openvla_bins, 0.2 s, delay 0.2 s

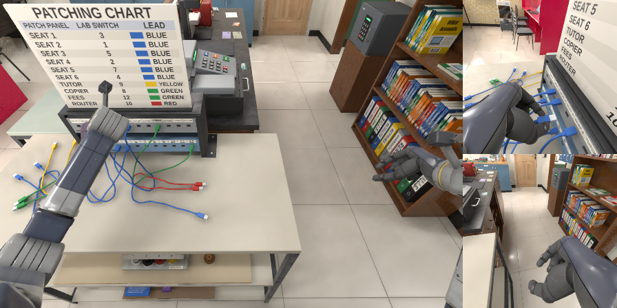R 371 43 555, -45 37 81, 53 -62 58, 15, tips 15 25 124, 15 68 125, 6 43 74, -10 40 66, -22 39 59. L -388 -68 713, 2 4 100, 100 -5 -2, 2, tips 16 -34 124, 16 -57 126, 7 -45 62, -10 -43 56, -22 -42 50. Base. Head 0 47. Camera 1494, 0 -68 -73

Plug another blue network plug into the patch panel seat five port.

128 128 128 128 128 128 40 128 128 128 128 128 128 128 128 128 128 128 128 128 128 128 128 125 138 128 126 125 0 128 123 126 129 132 125 128 128 128 128 128 128 128 128 128 128 128 128 128 128
